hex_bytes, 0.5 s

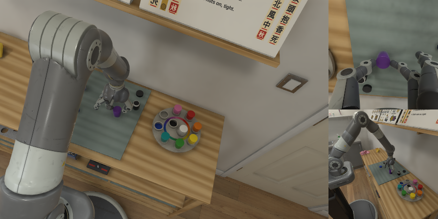R -72 860 548, 1 100 0, -97 1 25, 37, tips 0 -31 176, 30 94 176, 0 29 178, -30 95 176. Base. Camera 926, 16 82 54, 98 -19 0

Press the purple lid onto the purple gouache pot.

7FF7FC81D800800800DC98008887CF8008407DE80074E7BF8008457E1800800800
